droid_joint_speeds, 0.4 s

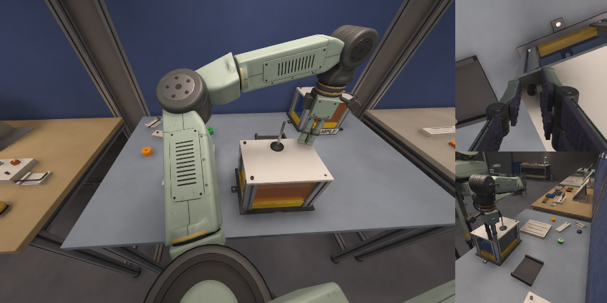R joints -3 116 77 94 63 100 27, 539 -372 186, 0 0 -100, -83 56 0, 19. Torso joints 618. Base. Camera 235 -22 500, 69 -19 -70, -27 -96 0

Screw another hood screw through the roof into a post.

[-0.01, -0.01, -0.01, 0.01, 0.01, 0.01, -2.24, 0.84, 0.002, 0.000, 0.000, 0.000]
